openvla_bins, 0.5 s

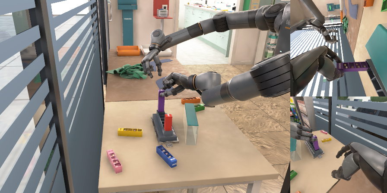R 49 -113 1250, 27 96 1, -80 23 -55, 28, tips 17 16 123, 26 76 125, 6 44 75, -13 40 67. L 74 -22 1061, -87 46 16, 19 62 -76, 8, tips 16 -28 123, 25 -60 125, 6 -45 63, -14 -43 56. Base. Camera 552, 1 -92 -40

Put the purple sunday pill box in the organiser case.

128 128 128 128 128 128 73 128 128 128 128 128 128 128 128 128 128 128 128 128 132 129 128 128 128 0 128 128 128 128 128 128 128 128 128 128 128 128 128 128 128
